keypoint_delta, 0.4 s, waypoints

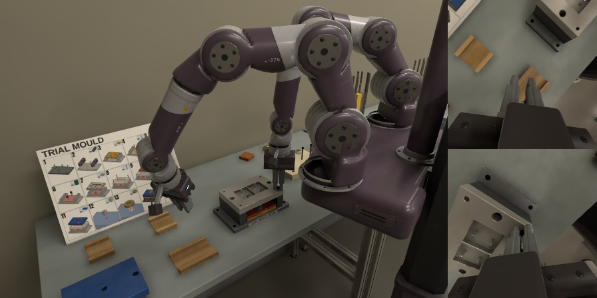R 154 549 825, 0 100 -1, 98 0 -20, 8. L -131 495 664, 18 91 37, 90 0 -44, 14. Base. Camera 644, -2 44 90, 100 5 0

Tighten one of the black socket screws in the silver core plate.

R501501500507499500491499502 L500500500 B500500500
